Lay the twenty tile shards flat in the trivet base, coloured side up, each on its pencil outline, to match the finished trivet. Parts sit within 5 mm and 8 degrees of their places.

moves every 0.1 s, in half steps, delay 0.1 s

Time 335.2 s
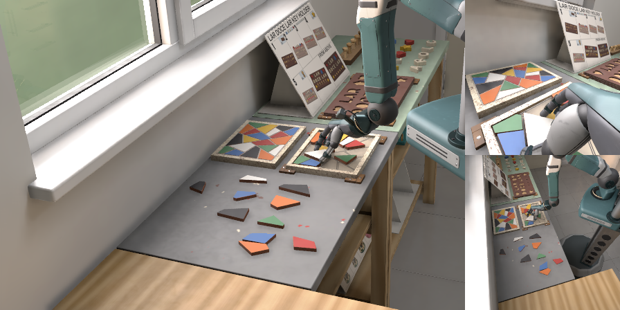C527 R540711668440580493489500599036t515511625i515580626m507543570e578583643

R500502500t500504500i500496500
Rt500498500i500502500
Rt500496500i500505500
Rt500494500i500506500
Rt500493500i500509500m500500502
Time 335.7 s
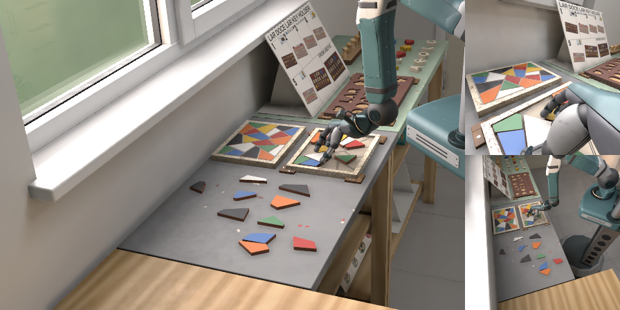C527 R540711668440580493489500599038t515509625i515582626m507543570e578583643

Rt500495500m500500503
Ri500504500m500500504
hold
hold
R500498500
R501492502m500500501
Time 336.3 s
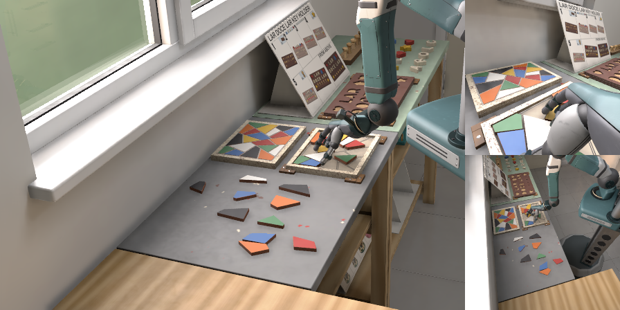C527 R540711668440580493489500599048t515503624i515590626m507543574e578583643

R503486500
R502478499
R500474500
R500472500
R500476500
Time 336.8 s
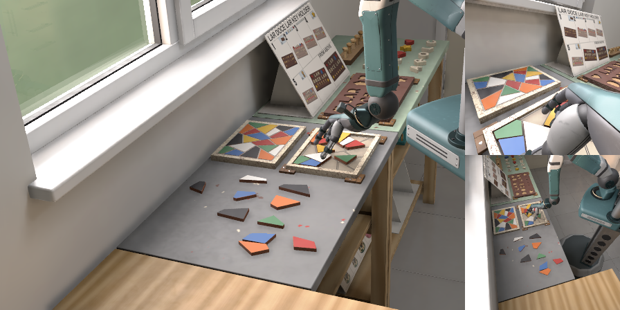C527 R541706668440580493489500599048t515503624i515590626m506543574e580579641

R500482500
R500490500
hold
hold
hold
R486496496500498500500t500511500i500490500
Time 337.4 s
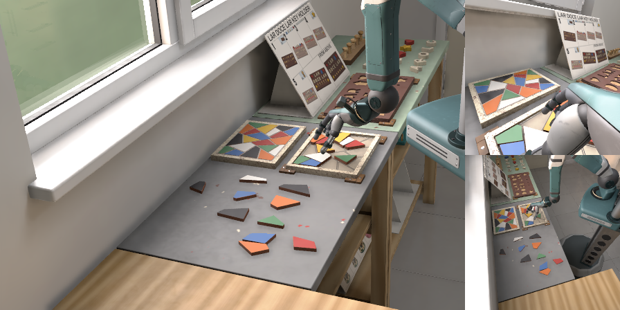C527 R541703668440580493489500599048t515503624i515590626m506543574e582575640

R472494492500494500500
R456496485500490500500t500511500i500490500
R440498483498488501500t500510500i500489500
R425498478498486501500t500508500i500495500
R414498474498484501500t500502500i500494500
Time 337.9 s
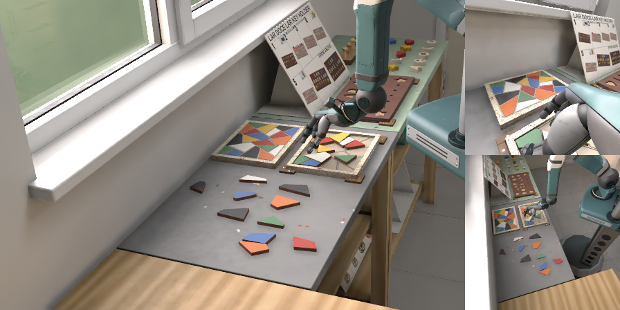C527 R529702665440579488481500598027t515517625i515576626m507543574e578575636

R409500471498484501500t500502500
R409498471498484501500i501494499
R409498471500486503500t501510498i502488497m500500498
R407498469500486503500t500502500i500499500m499500500
R406500471498488501500i499503501
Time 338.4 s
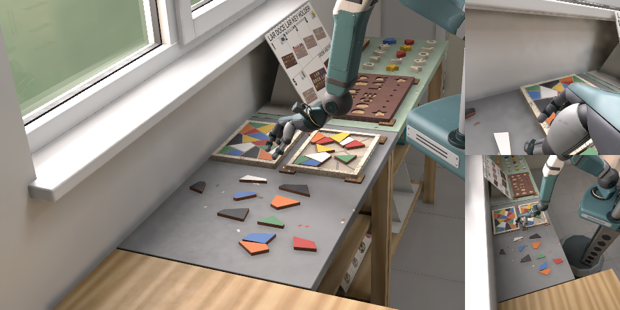C527 R505702657442579479468501595016t515524624i516566624m507543574e570578628

R406502471498488501500m500500501
R407502472498488501500
R407500472498490501500
R406502471498490501500
R407504472500490503500
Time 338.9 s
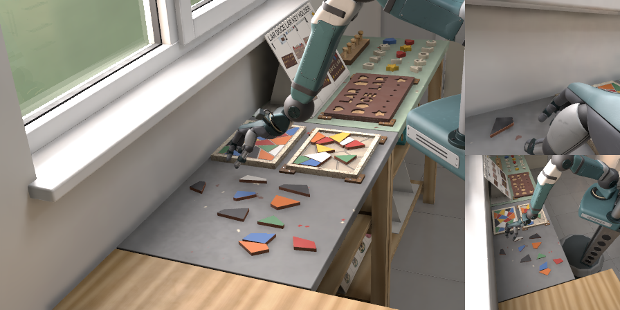C527 R479702649444578472457502590020t515522625i515571626m506543574e562585622

R410508472500492503500
R414512474498492501500
R428522478498494501500
R447530485500496503500
R472534492
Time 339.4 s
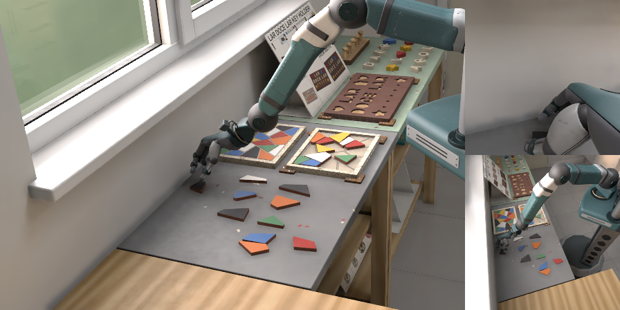C527 R456706641446577467451503587020t515522625i515571626m506543574e555598617

R492532499500500500500
R500520500500500500500
hold
hold
hold
hold
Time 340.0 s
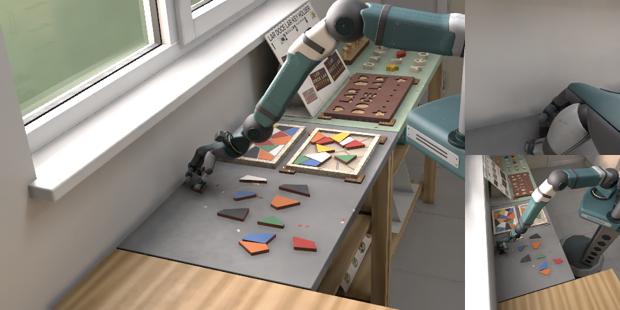C527 R454712641446577466450503586020t515522625i515571626m506543574e552605617

R503504503
R504508505
R503512503
R500512503
R500510500
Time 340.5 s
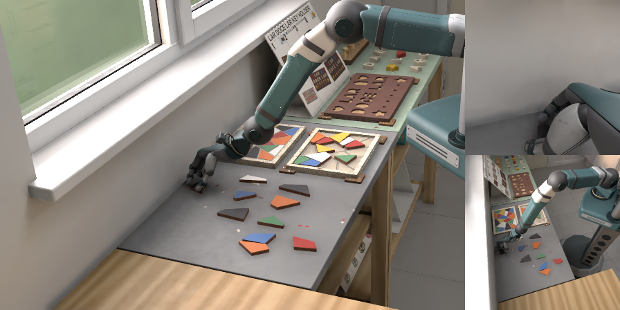C527 R454714641446577466450502587020t515522625i515571626m506543574e552606617

hold
R502502499503496495500
R502500499508490488500
R502498496511486485500
R502496493514482483500
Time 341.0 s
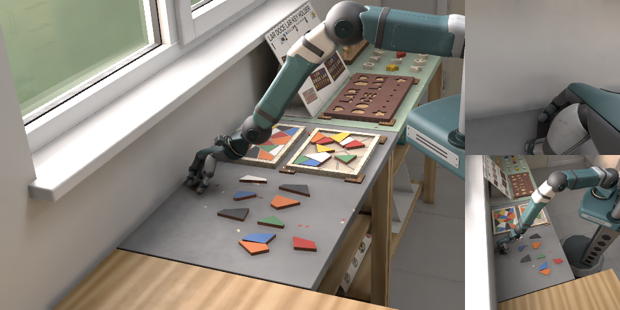C527 R455715641452581467446502584020t515522625i515571626m506543574e552607617

R502496493516480481500
R503498495516480481500
R505498493514478483500
R505496493515478484500
R506498492515476484500
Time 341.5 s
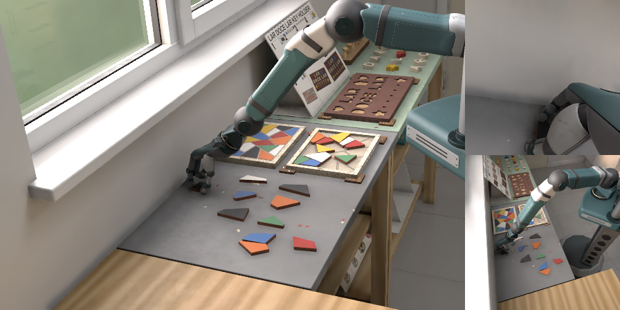C527 R456715639472592472431501572021t515522625i515572626m506543574e552605616

R506498492517476486500
R506498492515474487500
R509500492516474488500
R509500492516474488500
R508500493516474491500
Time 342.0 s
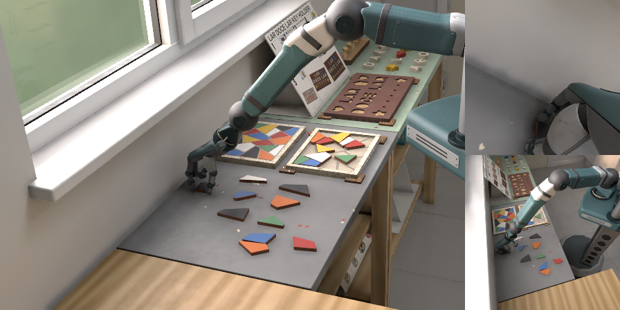C527 R459715638490598483416501554021t515522625i515572626m506543574e552604615

R509498495518474493500
R512500495518474493500
R512500495518474493500
R510500494519474494500
R512498495517474496500
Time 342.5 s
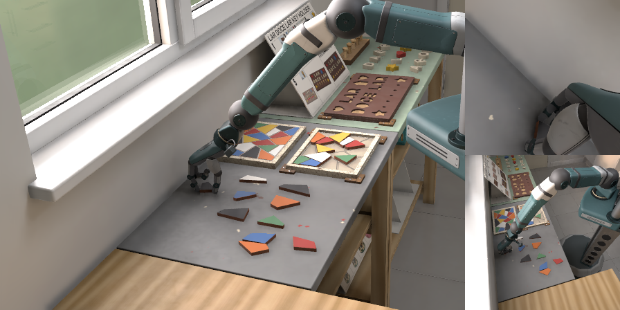C527 R462715637499600498405500532021t515522625i515572626m506543574e552602614

R511498498518474493500
R511498498517474496500
R511500498519474497500
R513500497519474497500
R511500498519476497500
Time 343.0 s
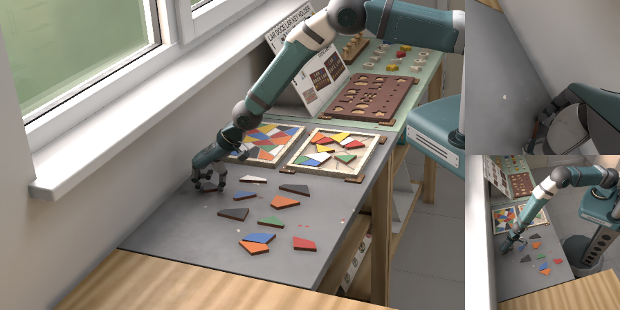C527 R465715637502599516400501508021t515522625i515572626m506543574e553600613

R513500499520476499500
R511500501521476500500
R510500502520476501500
R510502502521476503500
R508502503522476504500
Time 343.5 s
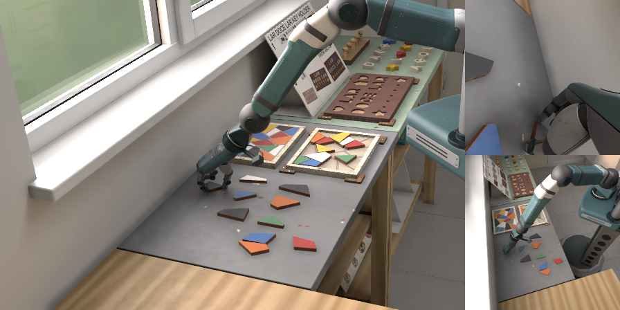C527 R468715638496594535401501485021t515522625i515572626m506543574e553597612

R508502503522478504500
R510502505522478504500
R508502506524480506500
R507502505523482509500
R505502503521484509500
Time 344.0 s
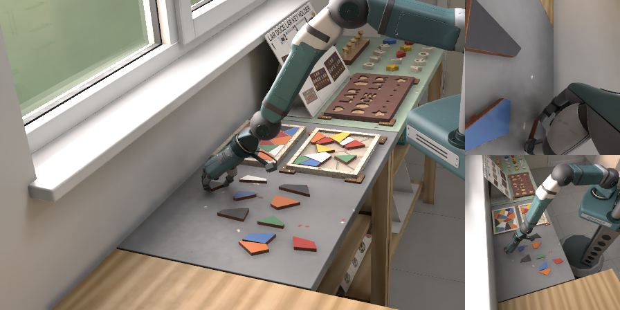C527 R469715640482584552406502465021t515522625i515572626m506543574e553596612

R501500504512490505500
R497500505
hold
R498500501500500500500
hold
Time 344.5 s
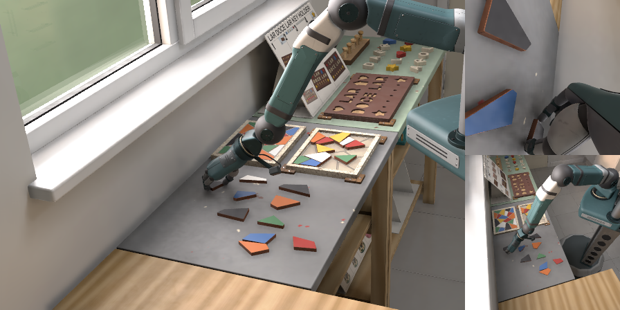C527 R469715641477579557409502460021t515522625i515572626m506543574e553597612

hold
R502494499
R502488499
R500484500
R500484500
R500490500
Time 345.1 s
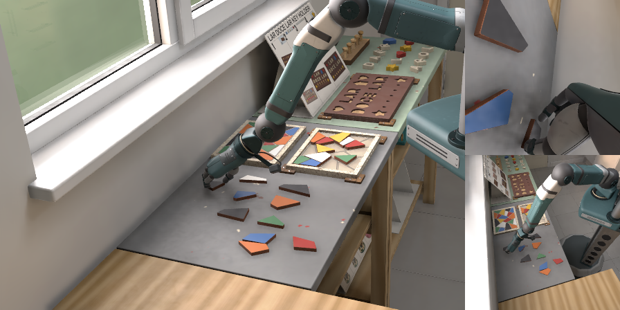C527 R469713640477579557409502460021t515522625i515572626m506543574e554595612

hold
R501500502
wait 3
Rt500499500i500502500
Rt500492501i500510501
Rt500480501i500522501
Rt500472499i500529498
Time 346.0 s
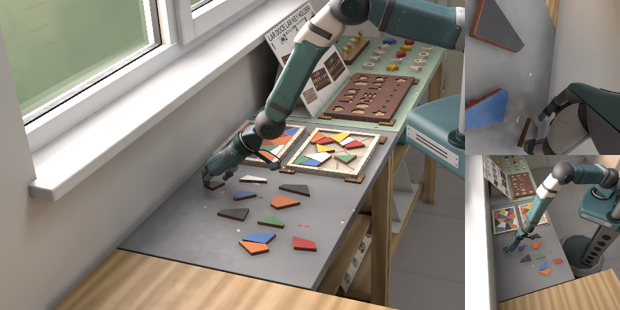C527 R469712641477579557409502460023t515520625i515574626m506543574e554594612

Rt500473498i500524497
hold
hold
hold
hold
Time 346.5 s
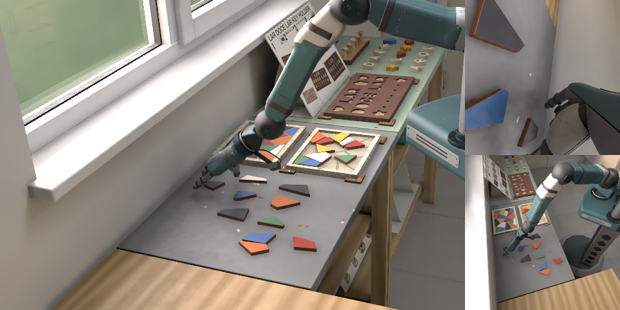C527 R469712641477579557409502460071t515488623i515605624m506543574e554594612

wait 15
Rt500502501i500497501
R498498501496504498500t500516501i500484500
R497498503489510496500
R494498505482516494500t500512501i500487496
R492500507478520493500t501506501i501487483
R494500508478522493500t500501499
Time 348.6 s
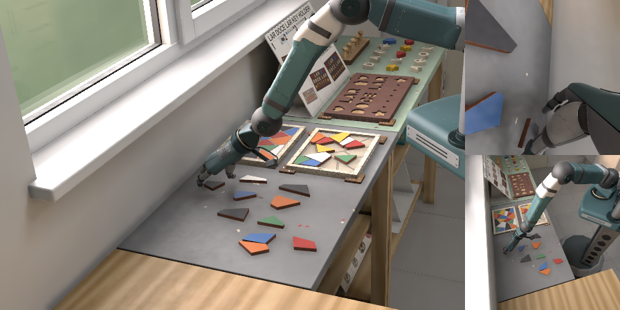C527 R469712641482583552406501466049t515502625i515589624m506543574e554594612

R495500507476522494500t500499497i500497492
R495500507478524496500t500503494i500499496
R495500507476526497500t500508488
R495502507477526498500t501512486i500499500
R495502507479526500500t501512497i501494498m500500499
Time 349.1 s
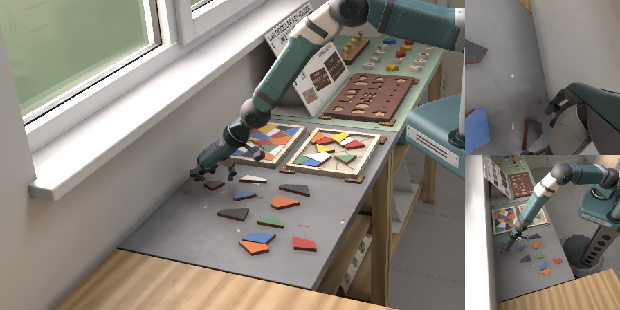C527 R468712642497594535401501487038t516508620i516578608m506543574e554596614

R495502507479526500500t499497502i500500499m500501500
R497504505479526500500t500500496
R497504505480526501500t499503494i500498499m500500499
R495502507480528504500t500514492i501490497m500500497
R498504507480528504500t500500499i500499500m500499500
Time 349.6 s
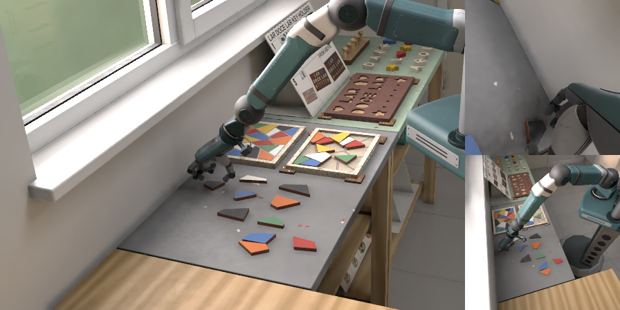C527 R467713643503599515401501512030t516515611i516577607m506544574e554599616

R498504507481528506500t500497497i499505501m500500501
R498504507482528507500
R498504507482526507500
R498506507482526507500t500499499i500501500
R500506506482528510500
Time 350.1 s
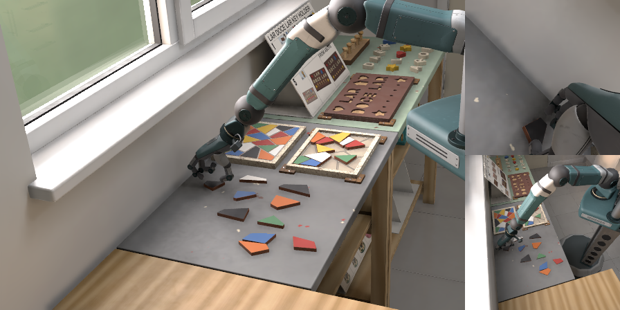C527 R466715644499600497407500538030t516516607i516578607m506544574e554600617

R500506506482528510500
R500506506484524509500
R500506506487520509500
R501506504491516508500
hold
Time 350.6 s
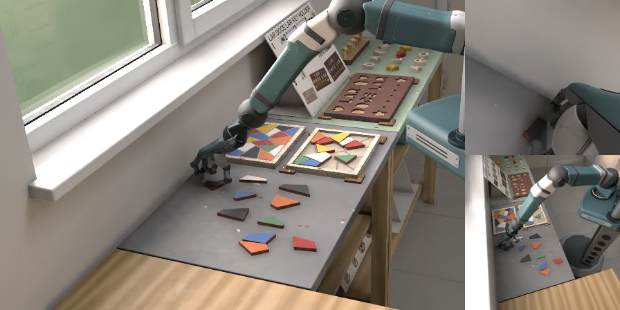C527 R465716645488598483419500559030t516516607i516578607m506544574e554602619

R501500502498502501500
hold
hold
R500502500
R501506502
R501508502
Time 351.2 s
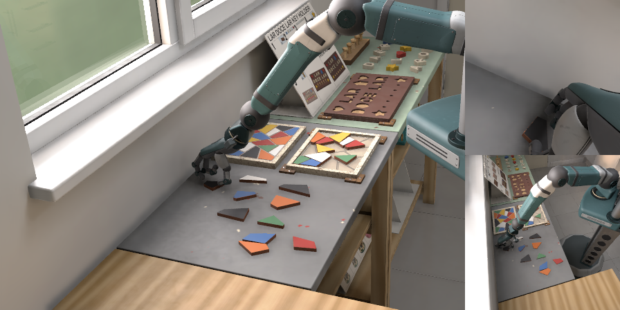C527 R465717645486597482421500562030t516516607i516578607m506544574e554602619

R501508502
R500508500
R500506500
R500504500
hold
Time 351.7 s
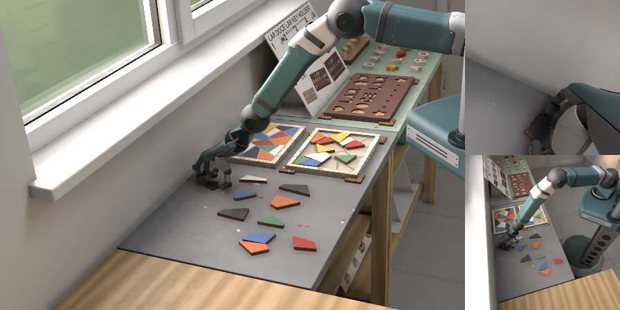C527 R465719646486597482421500562030t516516607i516578607m506544574e554604619

R500502500
R500504500
hold
R500500500
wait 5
Rt501502500i500497500
R503500500t501505499i500495500
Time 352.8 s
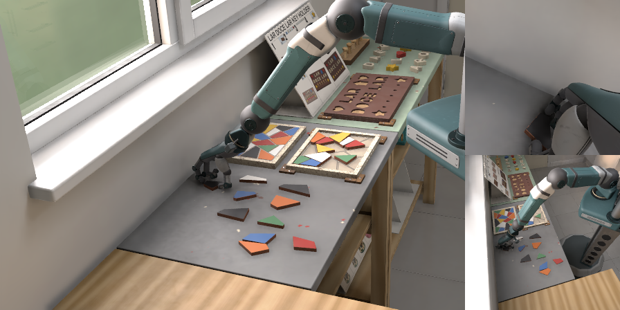C527 R465720645486597482421500562030t516516607i516578607m506544574e553605619

hold
Rt501505500i501495500
Rt500501500i500499500
Rt500502500i501498499m500500497
Ri500498499
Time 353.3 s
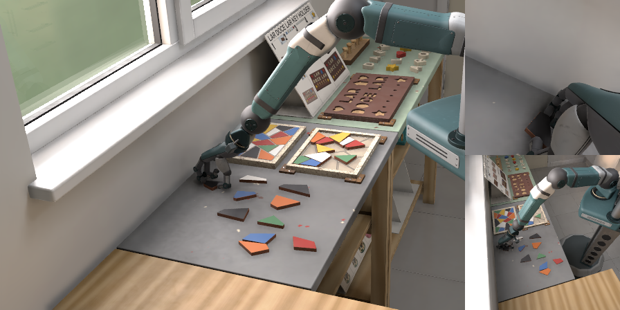C527 R465720646486597482421500562024t517519607i516574608m506544574e553604619

Rt500503499i500497499m500500497
Rm500500497
hold
Rm500500497
hold
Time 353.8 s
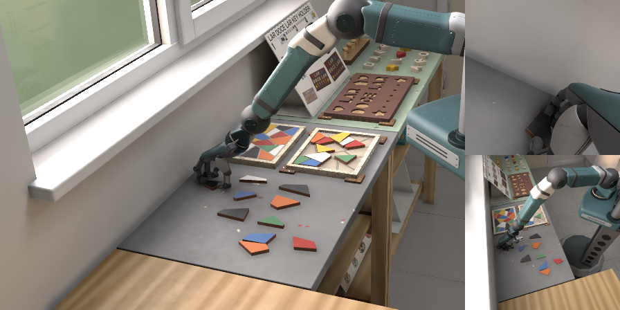C527 R465720645486597482421500562024t516520606i516574607m506544569e553604619

hold
hold
R500500500502496499500
R500500500505492496500
R499500498509486495500
R499500498512482492500
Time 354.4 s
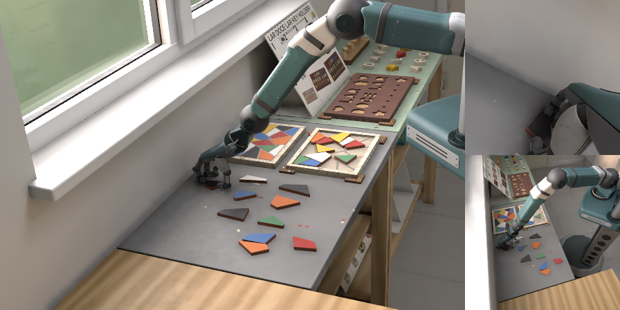C527 R465720646488598484419500558024t516520606i516574607m506544567e553605619

R500500497513478491500
R500500497516476491500
R500500497515476493500
R500500497515476493500
R499500496516476494500
